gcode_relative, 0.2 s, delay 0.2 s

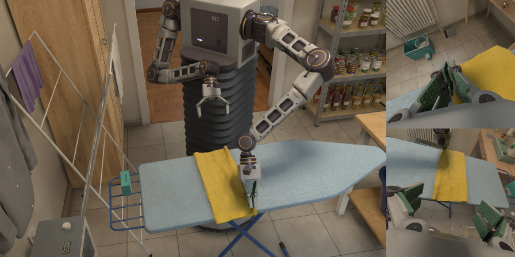R 349 188 1041, 55 47 -69, 64 -77 -1, 112. L 605 532 915, 51 43 -74, 65 -76 0, 2. Camera 1422 896 1917, -64 -49 -59, -59 81 -3

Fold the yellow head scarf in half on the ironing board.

T2 G91 G1 X-1.8 Y1.9 Z4.4 A0.0 B0.0 C0.0 S0.1
